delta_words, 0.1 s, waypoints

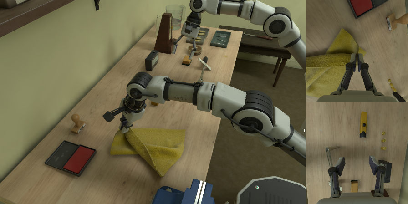R 125 529 952, -29 93 -25, -93 -21 30, 67. L -115 617 582, -33 93 13, -56 -30 77, 4. Camera 687, -1 65 76, 100 2 0

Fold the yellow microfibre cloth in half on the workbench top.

R right 0 tipaway 0 L right 1 down 8 away 6 tipaway 2 ccw 4 tipright 1 close 4
